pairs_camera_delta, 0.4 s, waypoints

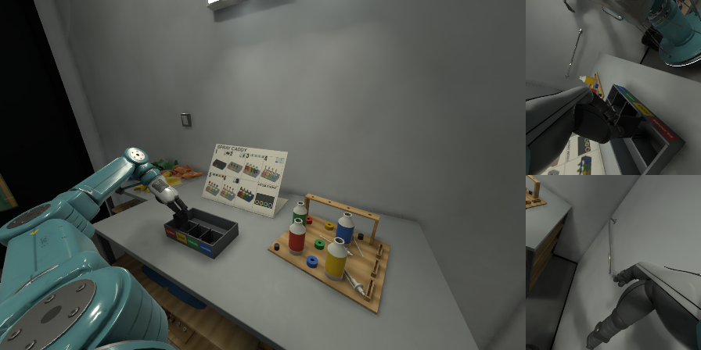R 406 243 -244, 0 94 35, 82 -20 53, 96, tips 15 -12 123, 21 106 124, 4 106 125. L -293 133 627, 21 76 62, -84 -18 51, 0, tips 15 -38 125, 21 -53 126, 4 -52 126. Base. Head 55 21. Camera 453, 0 -94 -35

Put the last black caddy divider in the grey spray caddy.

R: position x=+0 y=+0 z=+0 thumb thumb_x=+0 thumb_y=+0 thumb_z=+0 index index_x=+0 index_y=+0 index_z=+0 middle middle_x=+0 middle_y=+0 middle_z=+0 | L: position x=+0 y=+25 z=+9 rotation rx=+0.1 ry=+0.0 rz=+0.0 thumb thumb_x=+0 thumb_y=-6 thumb_z=-2 index index_x=+0 index_y=+4 index_z=-1 middle middle_x=+0 middle_y=+2 middle_z=-1 | head pan=-0.1 tilt=+0.0
